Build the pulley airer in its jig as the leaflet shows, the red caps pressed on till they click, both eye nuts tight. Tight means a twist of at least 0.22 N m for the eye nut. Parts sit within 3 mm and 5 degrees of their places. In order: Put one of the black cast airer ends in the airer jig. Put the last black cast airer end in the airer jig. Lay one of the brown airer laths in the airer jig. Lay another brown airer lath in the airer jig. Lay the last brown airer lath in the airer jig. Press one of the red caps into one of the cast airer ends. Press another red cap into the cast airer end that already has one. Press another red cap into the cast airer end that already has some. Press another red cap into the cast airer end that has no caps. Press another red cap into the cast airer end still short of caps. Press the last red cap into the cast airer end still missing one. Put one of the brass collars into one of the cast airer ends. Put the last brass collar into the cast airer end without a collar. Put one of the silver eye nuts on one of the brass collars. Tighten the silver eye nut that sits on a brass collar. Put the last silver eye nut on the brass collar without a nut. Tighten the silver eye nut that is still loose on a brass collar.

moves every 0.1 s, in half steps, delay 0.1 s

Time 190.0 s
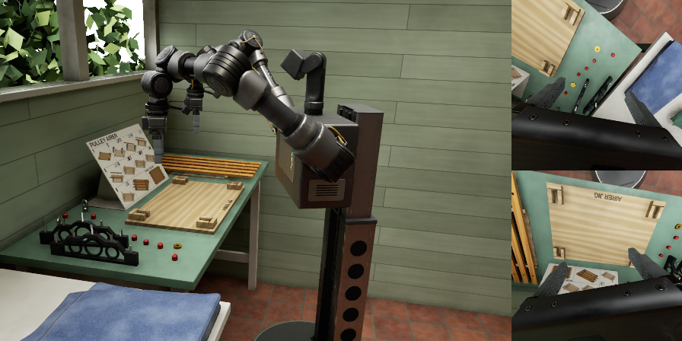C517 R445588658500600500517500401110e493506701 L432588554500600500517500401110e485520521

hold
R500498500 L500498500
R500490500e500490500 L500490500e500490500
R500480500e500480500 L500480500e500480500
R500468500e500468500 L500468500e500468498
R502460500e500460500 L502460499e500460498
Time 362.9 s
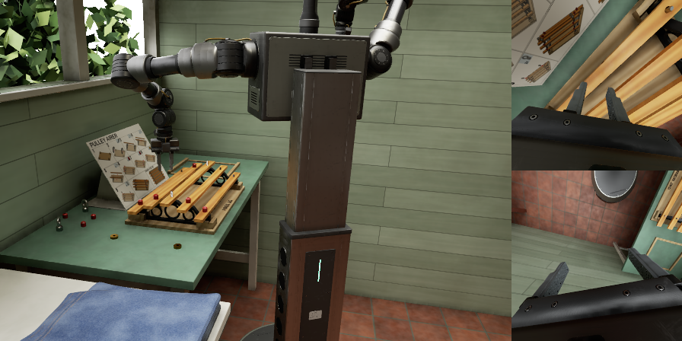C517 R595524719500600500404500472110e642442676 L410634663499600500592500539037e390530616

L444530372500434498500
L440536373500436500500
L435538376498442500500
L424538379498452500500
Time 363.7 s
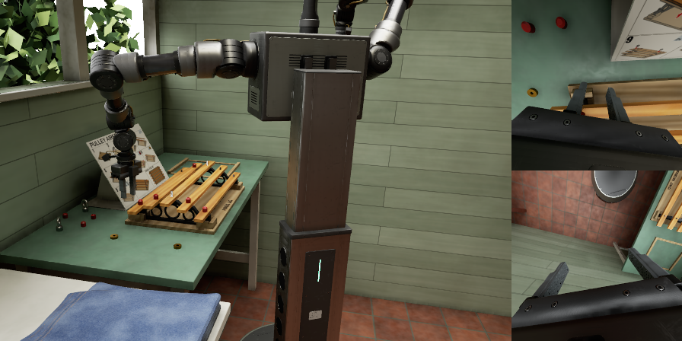C517 R595524718500600500404500472110e642442676 L383647617500600500547500588037e387527581

L371536465500550502500e500528541
L390532486500552502500
L418526497500546502500
L459520500500528500500
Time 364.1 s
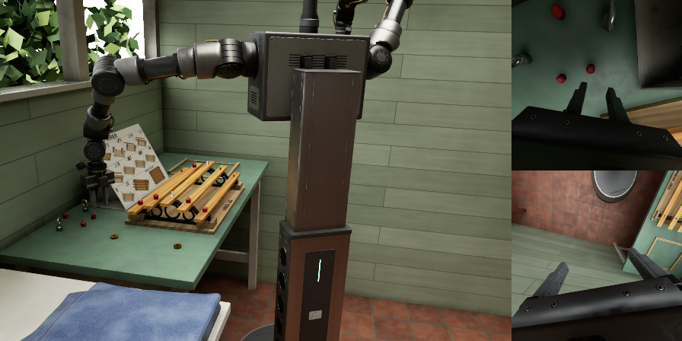C517 R594524718500600500404500472110e642442676 L360654609500600500568500573037e387532586

L485514501
L500510498
L502506499500500502500
L502504500
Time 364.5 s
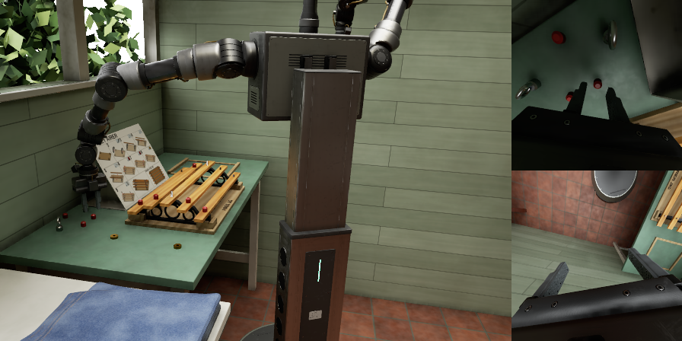C517 R595524719500600500404500472110e642442676 L354657609501600500577499564037e388537591

hold
L502502500
hold
hold
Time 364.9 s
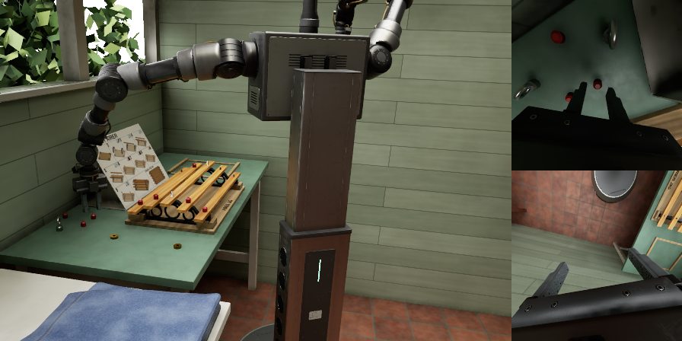C517 R595524719500600500404500472110e642442676 L354658609500600500577500564037e388537591

L502500500
L502500500
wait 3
L502514500
L501530502
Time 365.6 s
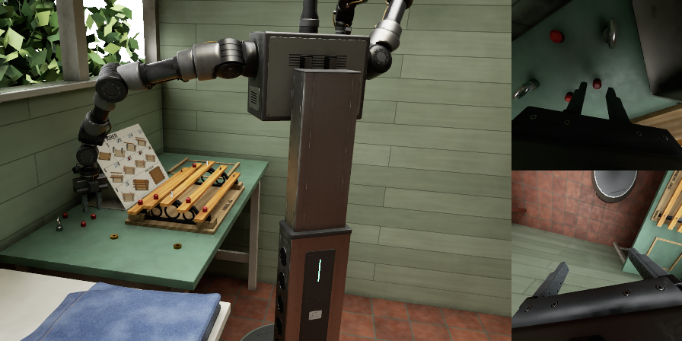C517 R595524719500600500404500472110e642442676 L355658609500600500577500564037e388537591

L501540502
L498534501
L500522502
hold
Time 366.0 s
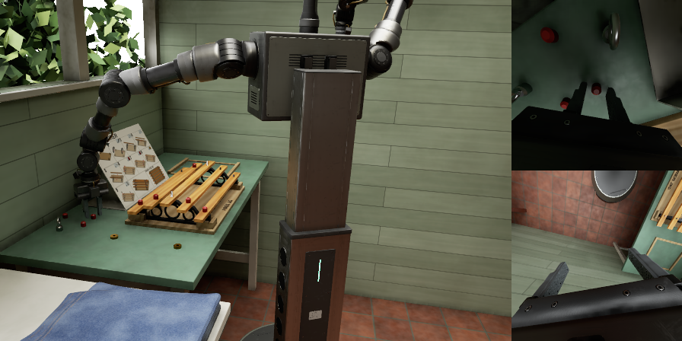C517 R595524719500600500404500472110e642442676 L355664610500600500577500564037e390543594

L500500500
L500498498500500500464
hold
hold
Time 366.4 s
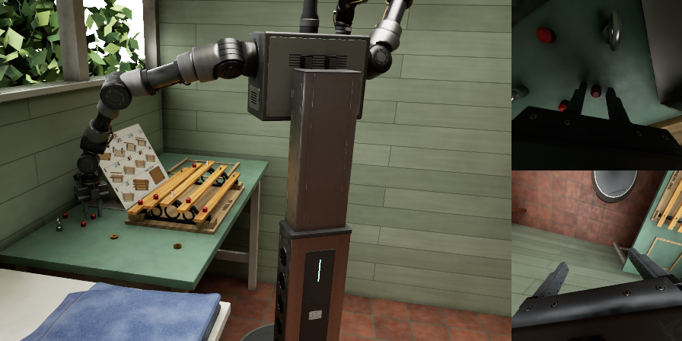C517 R595524718500600500404500472110e642442676 L355665610500600500577500564033e390544595

hold
hold
hold
L500484498
L507468496500494500500
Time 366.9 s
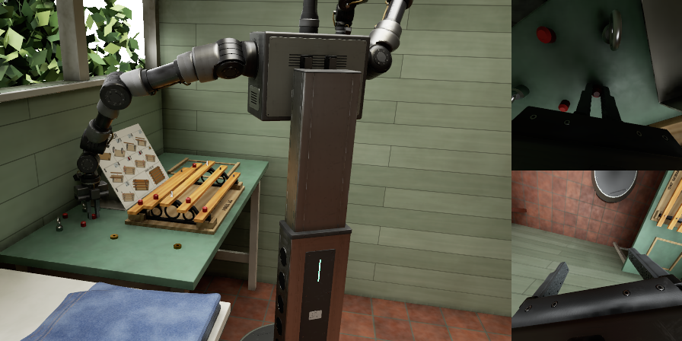C517 R595524718500600500404500472110e642442676 L355665610500600500577500564018e390544595

L531454491502478500500
L562450488500462500500
L595444500500456500500
L614442521500460498500
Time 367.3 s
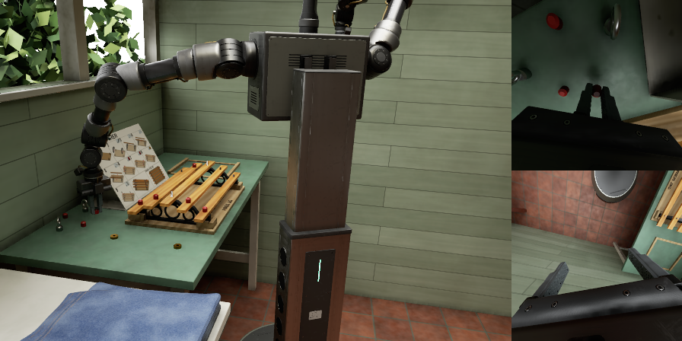C517 R594524719500600500404500472110e642442676 L360658608499600500568500573018e388535587

L621444545500474498500
L617448563500486498500
L613452578499498498500
L609454586499504498500
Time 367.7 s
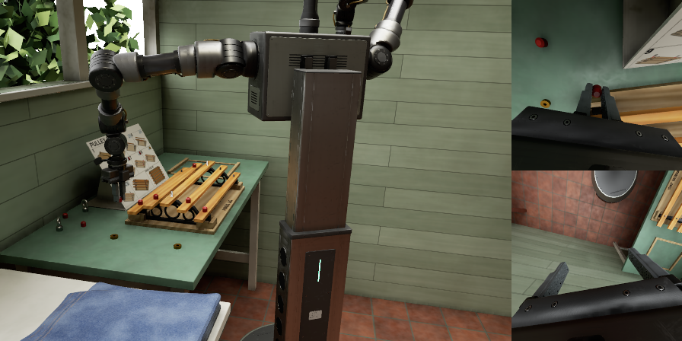C517 R595524718500600500404500472110e642442676 L382647615499600501552500585018e387527579

L606456591500510500500
L605458593500512500500e497512575
L603460596500514500500
L602460600500516500500
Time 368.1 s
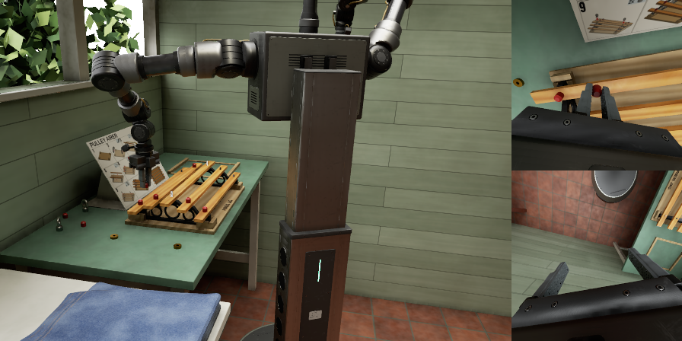C517 R595524718500600500404500472110e642442676 L403638631500600501556500583018e387528588

L602464600498516500500
L603466603498518500500
L601468602498518500500e531510639
L603470605500518500500e540506641
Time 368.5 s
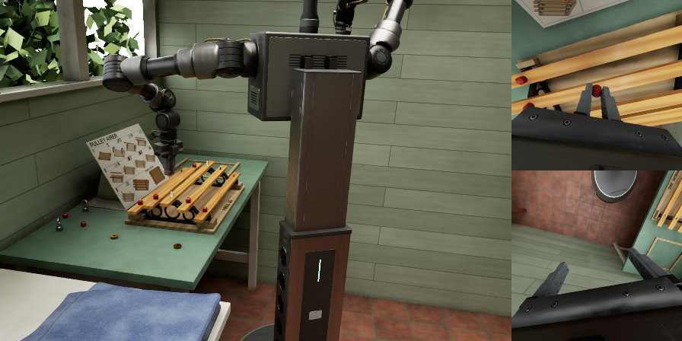C517 R595524718500600500404500472110e642442676 L422631650500600500565500576018e389532609

L599474604500516500500e550502637
L598478606500514500500e561504634
L594486607500514500500e571490632
L593494609500512500500e583488629
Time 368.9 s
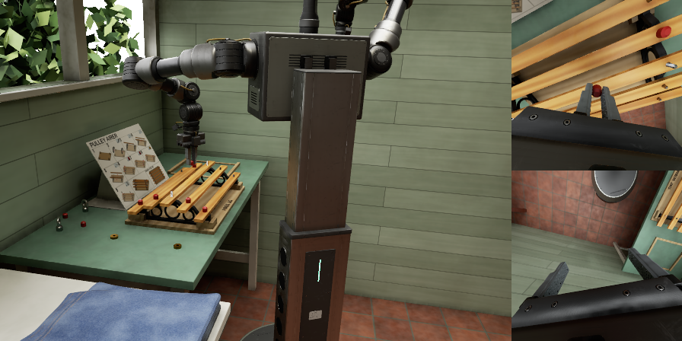C517 R595524719500600500404500472110e642442676 L441626670500600500573500569018e398532636

L593506609500510500500e593496621
L594516607
L580522589
L562522568
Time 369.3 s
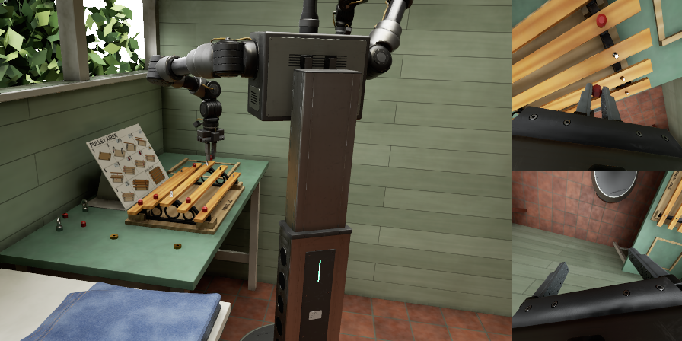C517 R595524719500600500404500472110e642442676 L459627691499600499577501564018e415532659

L534518537
L513514513
L500508500
L496508499
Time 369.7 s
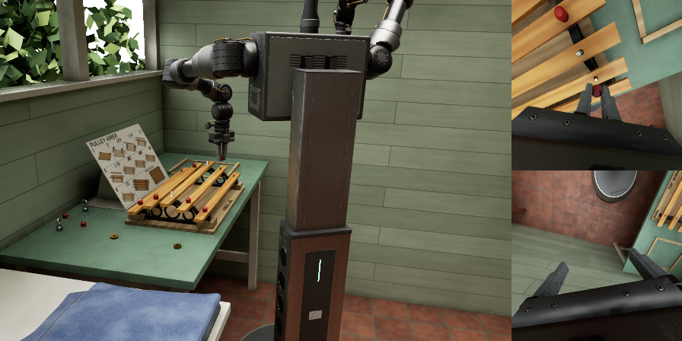C517 R595524719500600500404500472110e642442676 L467630700499600500577501564018e425535666

L498506500
hold
L500502500
hold
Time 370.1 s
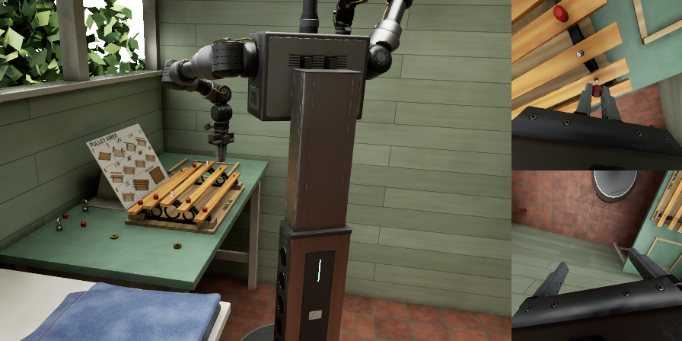C517 R595524719500600500404500472110e642442676 L467632700500600500577500564018e425536666

hold
hold
hold
hold
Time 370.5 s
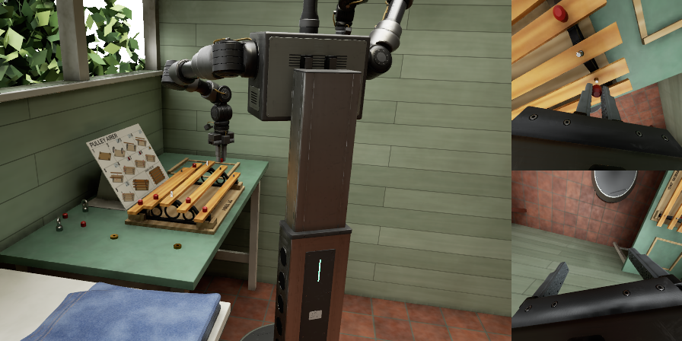C517 R595524718500600500404500472110e642442676 L467632700500600500577500564018e425536666

L498510501
L496522501
L496530501
L498530501
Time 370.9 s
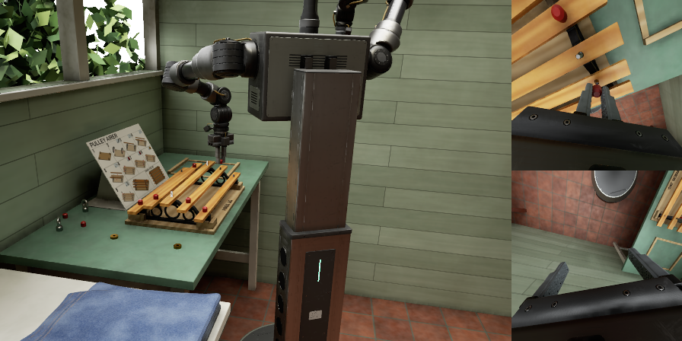C517 R595524719500600500404500472110e642442676 L466634700500600500577500564018e425537666

L500526502
L500522500
L500512500
hold
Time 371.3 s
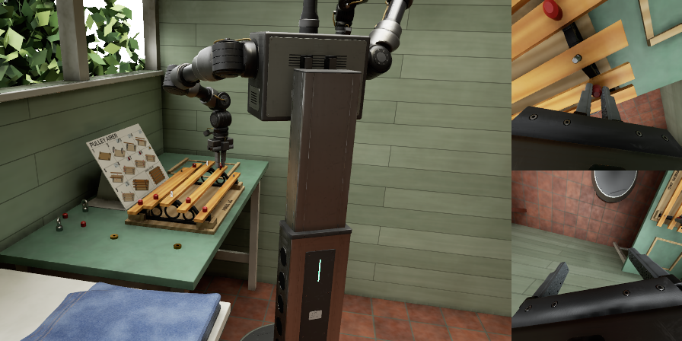C517 R595524719500600500404500472110e642442676 L466639700500600500577500564018e426540666

hold
L498508500
L498514500
L500518498
L500514498
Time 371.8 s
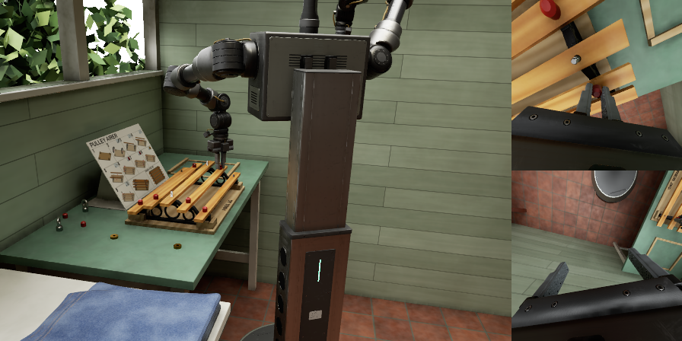C517 R595524718500600500404500472110e642442676 L466641700500600500577500564018e426542666

L499514498
hold
L500508498
L500504498
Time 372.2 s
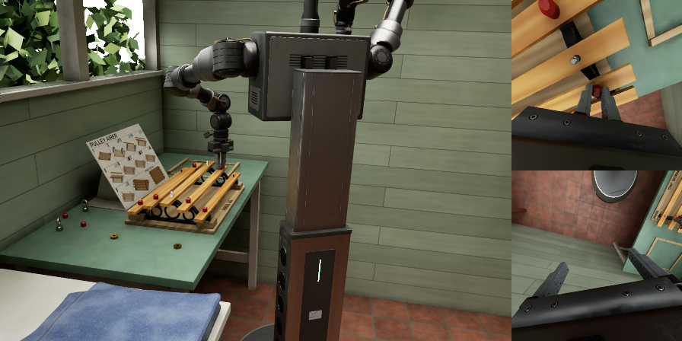C517 R595524718500600500404500472110e642442676 L466641701500600501577500564018e427542666

L500502498
hold
hold
hold
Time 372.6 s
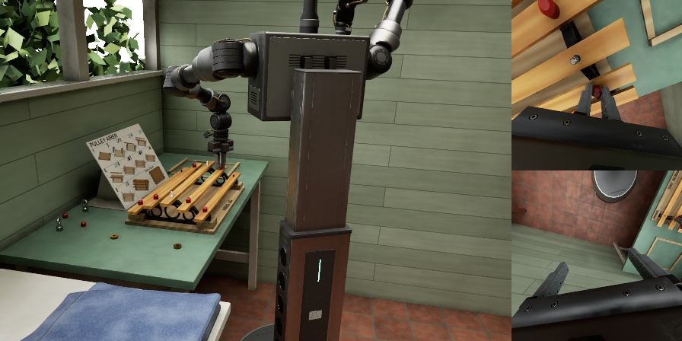C517 R595524719500600500404500472110e642442676 L466641701500600500577500564018e426542666

L500500498500500500519
hold
hold
hold
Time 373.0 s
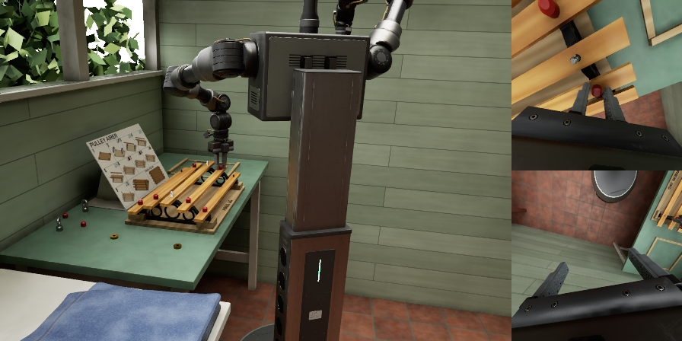C517 R595524719500600500404500472110e642442676 L466641700500600501577500564034e426542665

hold
hold
L498480500
L495460497500496500500
L478452480502482500500
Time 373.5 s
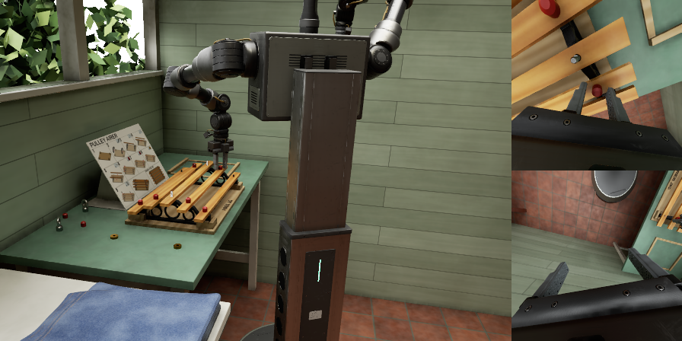C517 R595524719500600500404500472110e642442676 L466640700500600500577500564037e426541665

L456458459503466503500e449474465
L428464431505444505500e428474442
L407462414504430507500e415468424
L397470404503422507500e419464419
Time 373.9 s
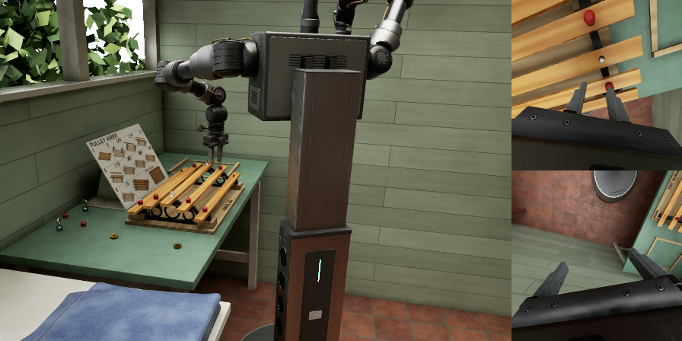C517 R595524719500600500404500472110e642442676 L459631694498600502563500578037e417536659

L400478402503420507500e427466417
L400488402501418506500
L400494402499418504500
L397506397498418501500
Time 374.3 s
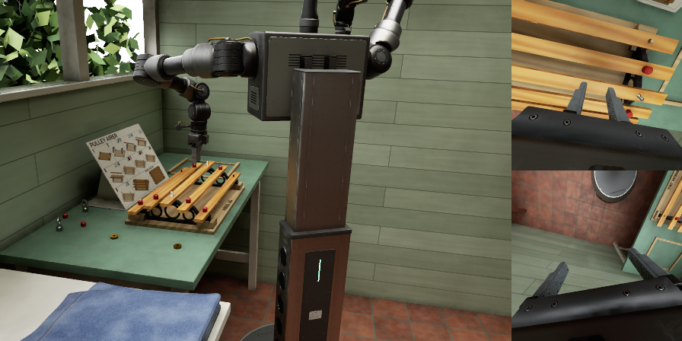C517 R594524718500600500404500472110e642442676 L440627676492600502515499599037e402530643

L398516394498420501500
L400526392498420501500
L402530394500420500500
L401536396500418498500
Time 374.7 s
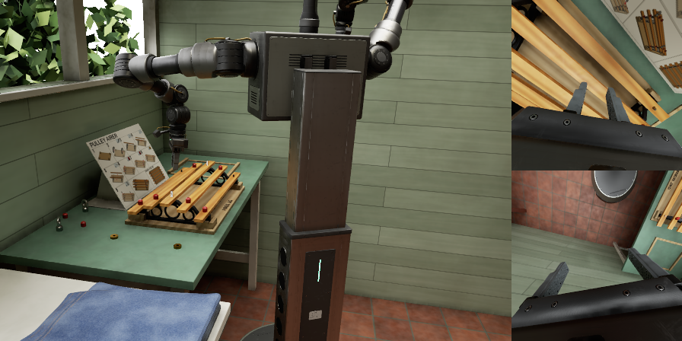C517 R595524718500600500404500472110e642442676 L420629656491600496462500593037e391530620

L403538399502420499500
L402542401503420497500
L401542405505420497500
L397542408507420497500
